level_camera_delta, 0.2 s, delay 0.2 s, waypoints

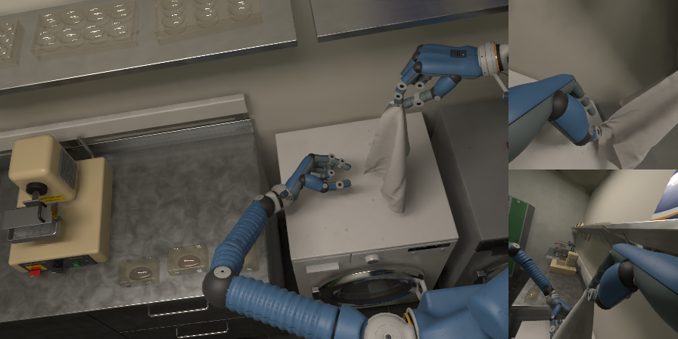R 241 1247 892, -54 84 -6, -81 -50 31, 0, tips 27 61 196, 30 87 198, 11 72 101, -19 69 90. L 75 1672 894, 96 26 -5, -5 0 -100, 20, tips 26 -43 198, 28 -107 200, 11 -71 119, -18 -65 106. Camera 1847, -13 86 49, 99 14 0

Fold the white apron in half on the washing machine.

R500500500500501500500t500503499i500498500m500500499r500500500 L500500500500500500501t500500500i500500500m500500500r500500500
